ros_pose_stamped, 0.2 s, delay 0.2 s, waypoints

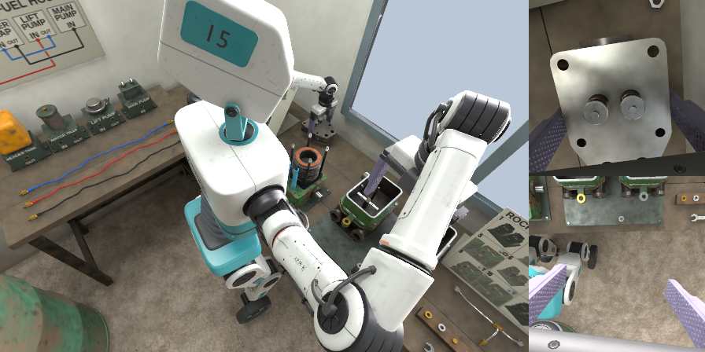R 249 -364 536, 0 0 -100, 0 -100 0, 128. L 621 271 56, -1 0 -100, 99 17 -1, 116. Base. Camera -118 -462 1036, 29 51 -81, 87 -49 1
right_pose: {position: {x: 0.2486, y: -0.3642, z: 0.5356}, orientation: {x: 1.000, y: 0.000, z: -0.001, w: 0.000}}
right_gripper: {position: 0.1280}
left_pose: {position: {x: 0.6213, y: 0.2712, z: 0.0560}, orientation: {x: -0.644, y: -0.765, z: 0.002, w: 0.003}}
left_gripper: {position: 0.1158}
base: {forward: 0.0000, left: 0.0000, turn_left: 0.000}

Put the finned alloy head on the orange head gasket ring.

right_pose: {position: {x: 0.2463, y: -0.3652, z: 0.5360}, orientation: {x: 1.000, y: 0.000, z: 0.000, w: 0.000}}
left_pose: {position: {x: 0.6221, y: 0.2708, z: 0.0940}, orientation: {x: -0.674, y: -0.739, z: 0.001, w: -0.001}}
left_gripper: {position: 0.1058}
base: {forward: -0.0002, left: 0.0000, turn_left: 0.000}
